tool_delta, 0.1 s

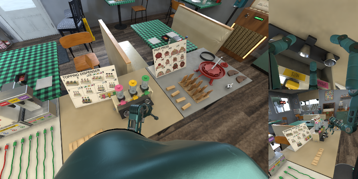R 63 752 304, -6 98 19, -91 3 -41, 86, tips 0 -52 153, 44 26 153, -45 26 153. Base. Head -25 55. Camera 847, 0 82 57, 100 0 0

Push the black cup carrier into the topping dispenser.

R529500495499507515507t500498500i502501500m498501500 B500500500
